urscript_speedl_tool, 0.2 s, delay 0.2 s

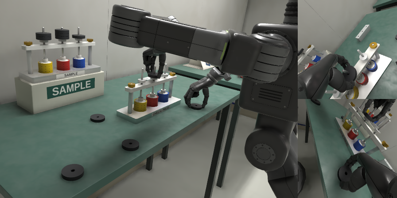R 257 407 1074, -2 100 1, -100 -2 -4, 49, tips 15 11 124, 24 75 125, 6 75 125, -11 43 56, -22 42 51. L 48 255 1012, -1 100 1, 52 2 -86, 48, tips 15 -15 124, 24 -79 126, 6 -79 125, -10 -42 56, -22 -41 51. Base. Camera 1272, 3 35 94, 100 -9 0

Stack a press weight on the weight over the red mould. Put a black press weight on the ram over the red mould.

speedl(in_tool([0.000, 0.000, 0.000, 0.00, 0.00, 0.00]), a=5) # right
rq_move(165) # right
set_thumb([0.000, 0.000, 0.000]) # right
set_index([0.000, 0.000, 0.000]) # right
set_middle([0.000, 0.000, 0.000]) # right
set_ring([0.000, 0.000, 0.000]) # right
set_little([0.000, 0.000, 0.000]) # right
speedl(in_tool([0.000, 0.000, 0.000, 0.00, 0.00, 0.00]), a=5) # left
rq_move(112) # left
set_thumb([0.002, 0.009, 0.000]) # left
set_index([0.000, -0.006, 0.000]) # left
set_middle([0.000, -0.006, 0.000]) # left
set_ring([0.000, 0.000, 0.000]) # left
set_little([0.000, 0.000, 0.000]) # left
set_base([0.000, 0.000, 0.00])
